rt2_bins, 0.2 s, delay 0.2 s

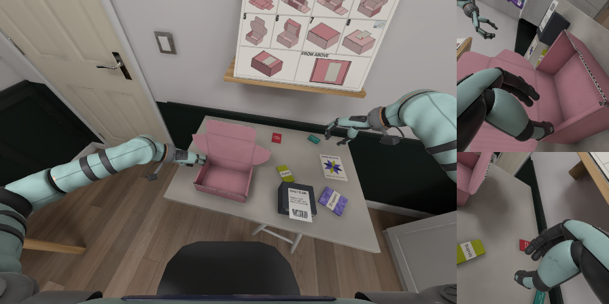R 471 -362 1008, 0 0 -100, 77 64 0, 26, tips 12 21 104, 18 58 105, 4 59 105. L 443 122 897, 30 -19 -93, -2 98 -21, 35, tips 13 -15 105, 18 -63 105, 3 -63 105. Base. Head 0 47. Camera 119 0 1395, 61 0 -79, 0 -100 0

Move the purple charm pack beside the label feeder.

0 128 128 128 128 128 128 174 128 128 128 128 128 128 128 128 128 125 128 137 129 138 153 142 128 128 128 128 128 128 128 128 128 128 128 128 128 128
